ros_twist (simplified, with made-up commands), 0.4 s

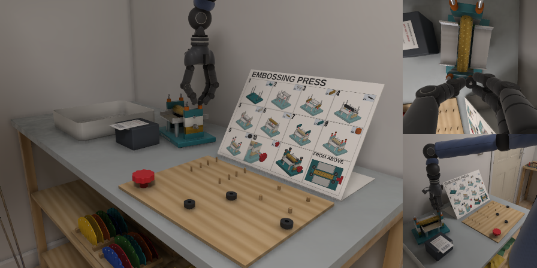R 809 -50 162, 0 1 -100, 99 -11 0, 13, tips 0 -19 177, 15 15 178, -15 16 178. Base. Camera 107 -975 389, 58 76 -29, 79 -61 0

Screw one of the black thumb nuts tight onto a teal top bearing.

twist: {linear: {x: 0.000, y: -0.004, z: 0.009}, angular: {x: 0.00, y: 0.00, z: 1.35}}
gripper: {position: 0.020}
thumb: {thumb_x: 0.000, thumb_y: -0.030, thumb_z: 0.004}
index: {index_x: 0.000, index_y: 0.021, index_z: 0.002}
middle: {middle_x: 0.000, middle_y: 0.021, middle_z: 0.002}
cmd_vel: {linear: {x: 0.000, y: 0.000}, angular: {z: 0.000}}
